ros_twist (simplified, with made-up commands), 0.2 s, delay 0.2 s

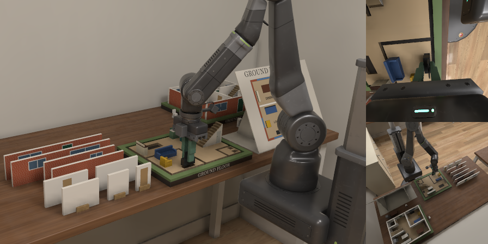R 301 223 859, 0 0 -100, -100 1 0, 15. Base. Camera -667 1121 1460, 70 -63 -35, -65 -76 6

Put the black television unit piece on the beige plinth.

twist: {linear: {x: 0.000, y: -0.005, z: -0.023}, angular: {x: 0.00, y: 0.00, z: 0.00}}
gripper: {position: 0.009}
cmd_vel: {linear: {x: 0.000, y: 0.000}, angular: {z: 0.00}}
